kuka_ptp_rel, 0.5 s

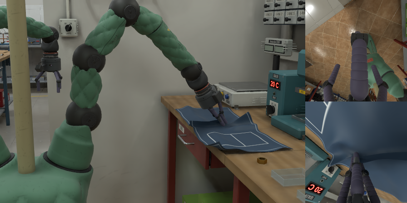R joints 72 -14 21 107 -46 21 147, 138 -711 895, -1 -54 -84, 2 84 -54, 5. L joints -33 27 11 82 -18 73 40, 493 -49 974, 0 0 -100, 0 -100 0, 102. Torso joints 62. Camera -1183 -184 1269, 96 -18 -21, -18 -98 1

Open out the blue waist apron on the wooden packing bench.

R: PTP_REL {A1 -0.55, A2 -2.10, A3 -6.86, A4 -0.01, A5 12.07, A6 7.04, A7 -12.99}
R: GRIP(0.0)
L: PTP_REL {A1 0.03, A2 -0.10, A3 0.02, A4 0.10, A5 0.01, A6 -0.06, A7 -0.04}
